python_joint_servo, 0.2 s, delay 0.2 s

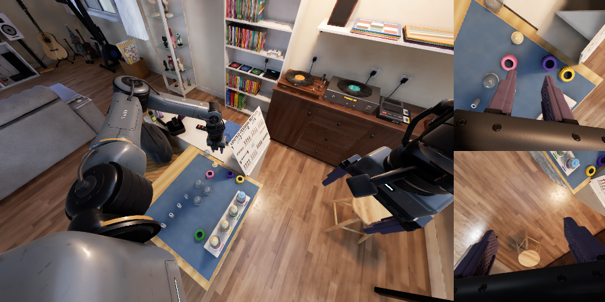R joints 150 -7 -130 86 -43 63 -172, 461 47 1424, 0 0 -100, 0 100 0, 94. L joints 103 85 -130 101 -61 -10 -20, 360 553 1032, 6 9 -99, 83 -57 0, 38. Torso joints 773. Base. Camera 191 66 1736, 25 53 -81, 91 -42 0
right.servo_j([2.622, -0.120, -2.266, 1.495, -0.758, 1.096, -3.006])
right.gripper.move(0.094)
left.servo_j([1.796, 1.488, -2.268, 1.765, -1.065, -0.175, -0.351])
left.gripper.move(0.038)
torso.move(0.773)
base.move(0.000, 0.000, 0.000)

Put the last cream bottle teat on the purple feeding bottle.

right.servo_j([2.621, -0.120, -2.268, 1.498, -0.755, 1.093, -3.003])
left.servo_j([1.396, 1.401, -2.154, 1.551, -0.742, -0.147, -0.503])
torso.move(0.774)
